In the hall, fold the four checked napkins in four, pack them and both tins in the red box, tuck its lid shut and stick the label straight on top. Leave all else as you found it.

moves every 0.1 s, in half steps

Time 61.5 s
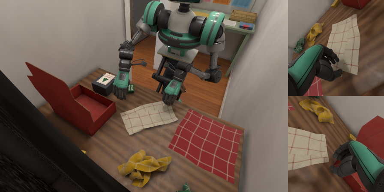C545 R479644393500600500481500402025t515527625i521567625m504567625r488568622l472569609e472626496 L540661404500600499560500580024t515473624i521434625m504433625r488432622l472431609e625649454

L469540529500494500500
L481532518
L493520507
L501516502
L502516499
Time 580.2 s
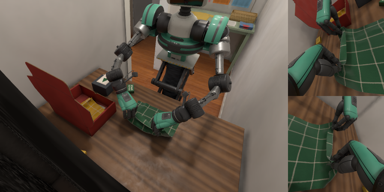C545 R490650364503600496561495421000t514535626i522550625m504550627r487547621l473549610e470616466 L522650344495600501599505485000t515462626i521449626m504450626r487453622l472451609e605620395

R506498513 L508498512500502500500
R511496524500498500500 L513496523
R516496528 L515496529500502500500
R518494529500498500500 L516496530500502500500
R518498529500498500500 L518496529500502500500
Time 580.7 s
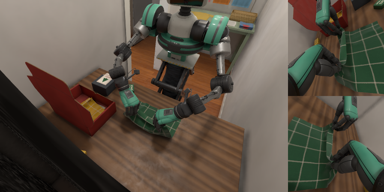C545 R493649369503600496562495421000t514535626i522550625m504550627r487547621l473549610e468619470 L525649350495600501599506484000t515462626i521449626m504450626r487453622l472451609e610623397

R515496529500496500500 L516496528500502500500
R515496529 L516498528502504499500
R516498528 L515498529
R518506529502496499500 L516504530500502500500
R519512531502494499500 L519510531500504500500
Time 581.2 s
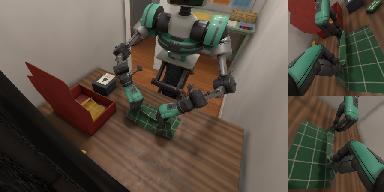C545 R497649377503600496564495423000t514535626i522550625m504550627r487547621l473549610e466622476 L529649357495600501598505482000t515462626i521449626m504450626r487453622l472451609e616626400

R519514531500494500500 L519516531
R519514531 L518516529500504500500
R519514531500496500500 L518516529
R518516529500494500500 L519516531500504500500
R516520528 L518518529
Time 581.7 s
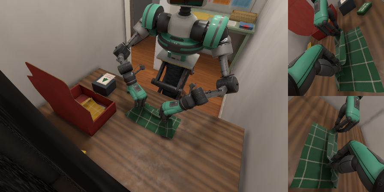C545 R502653385503600496567495426000t514535626i522550625m504550627r487547621l473549610e465626482 L534653366495600501597505478000t515462626i521449626m504450626r487453622l472451609e624630404

R515522526502496499500 L514520524502504499500
R514522524502494499500 L513522523
R513522523500494500500 L514524524500504500500
R514522524500496500500 L514522524
R514522524500496500500 L514522524500504500500
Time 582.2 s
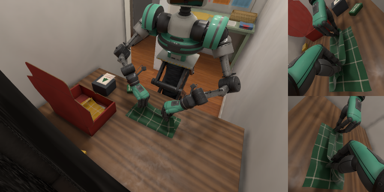C545 R505659392503600496570495429000t514535626i522550625m504550627r487547621l473549610e465629488 L538659372495600501597505475000t515462626i521449626m504450626r487453622l472451609e629632409

R513526523500494500500 L512524521
R511528519500494500500 L511528519502504499500
R510530518 L511530519500506500500
R509528516500496500500 L510530518
R508518512 L507518510500502500500
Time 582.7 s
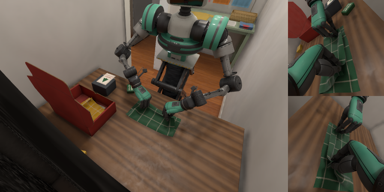C545 R508667397504600496573495432000t514535626i522550625m504550627r487547621l473549610e465631493 L541666377495600501596505472000t515462626i521449626m504450626r487453622l472451609e634634413

R503506505
hold
hold
R505498507 L506498508
R509496513 L511498516
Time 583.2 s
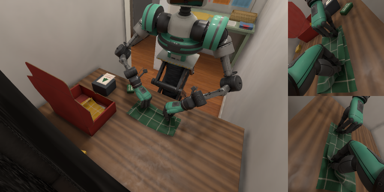C545 R509667398504600496573495432000t514535626i522550625m504550627r487547621l473549610e465632494 L542667379495600501596505472000t515462626i521449626m504450626r487453622l472451609e634634413

R511496516 L514496520
R513498515 L512498518
R506504508 L506504508
R500510500 L499510498
R497514495 L497514495
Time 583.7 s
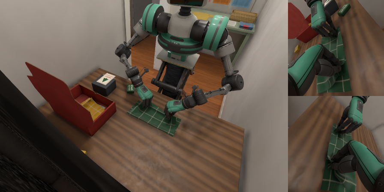C545 R511668400504600496573495432000t514535626i522550625m504550627r487547621l473549610e465632496 L544668381495600501596505472000t515462626i521449626m504450625r487453622l472451609e637634415

R497514495 L497514495
R497512495 L497514495
R497512495 L497514495
hold
hold
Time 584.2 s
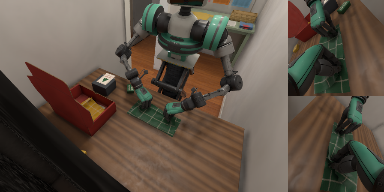C545 R510671399504600496573495432000t514535626i522550625m504550627r487547621l473549610e466633495 L543671380495600501596505472000t515462626i521449626m504450626r487453622l472451609e636635415

hold
hold
R491504504t502515496i499494498m500496498r500501501l499501500 L508502494t501487496i499507498m501503499r500499500l500499500
R482504510t501504498i500505501m499506500r499509502l497509501 L516502489t500498498i500496500m500492500r499489501l497491502
R479504512t501487499i500519502m499520500r498528503l497522502 L520502486t500516500i500482502m500482501r499478502l497478502
R479504512t501477499i500530500m500528499r498532500l500530500 L521502488t500526499i500473500m500473500r500472500l500471500
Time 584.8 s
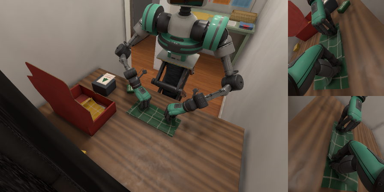C545 R508671401504600496573495432006t515536624i522556627m503557627r486559624l470559611e465632497 L546671378495600501596505472006t515465625i521446627m504442626r487442623l470441611e638634415

R479502512t500474500i499525498r501522498l502524498 L521502488t500525499i499474499m500480499
R479502512t500478499i499517497m501514498r502510498 L521502488t500519498i499479495m500486499r501491499
R487502509t500484499i499506499m500505499l501505499 Lt500513499i500490498r501493499l501494499
Rt500488499i500501500m500502500l501502500 L505502497t500510499i500497500m500497500l501496499
Li500501501
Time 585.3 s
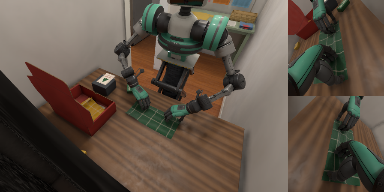C545 R504671403504600496573495432058t516509623i521582625m504581625r487581622l472584609e463631500 L549671376495600501596505472058t515491623i521417625m504419625r488419622l472417610e640633415

Rt500503500i500498500m500499500r500496500l500496500 Lt500504500
Rt500516500i500494500m500497499r500495500l500495500
Rt501527498i500488499m500494499 Lt500500501i500502500m500501500r500501500l500502500
Rt501527496i500487498m500493499r500497500l500497500 Lt501486500i500507499m500504499r500506500l500506500
Rt501515497m500492499r500494500l500494500 Lt500498501i501500500m501500500r499500500l500499500
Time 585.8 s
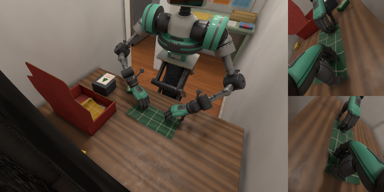C545 R504671403504600496573495432027t516531622i521570624m504576624r487576622l472579609e463631500 L549671376495600501596505472055t515491624i521421625m504420625r488420622l472419609e640633415

Rt500504500i500495500m500493500r500491500l500491500 Lt500495500i500502500m500501500r499500500l500499500
Rt499496502i500498501r500492500l500492500 Lt500501501i500496501m500498501r500497500l500497500
Rt499494502i500500501m500497501r500494500l500494500 Li500498500
Ri500500501m500497501r500495500l500495500
Rt500497501l500496500 Lr500499500
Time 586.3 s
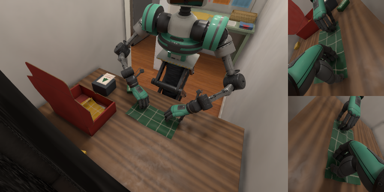C545 R504671403504600496573495432022t515531623i521567625m504568625r487565622l472567609e463631500 L549671376495600501596505472053t515487625i521419625m504419626r488419622l472417609e640633415

Rt500498501r500497499 Lt500501500
Rt500498501m500499500l500498500 L501500502
R500484500t500498501r500498500l500498500 L501486502
R500468500m500499500 L498468501t500502500
R499464496t500496501i500502500m500503500r500507500l500507500 L494460502t500501500
